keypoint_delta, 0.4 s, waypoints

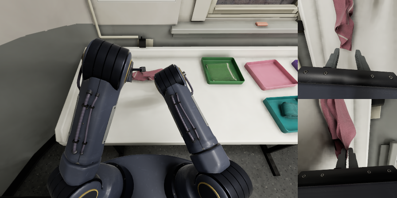R 134 702 678, -14 36 92, -5 -93 35, 5. L -107 615 590, 6 82 57, -9 57 -81, 40. Base. Head 0 56. Camera 747, 0 83 56, 100 0 0

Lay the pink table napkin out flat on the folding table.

R515501513500505498500496501 L500500500 B500500500 E500500
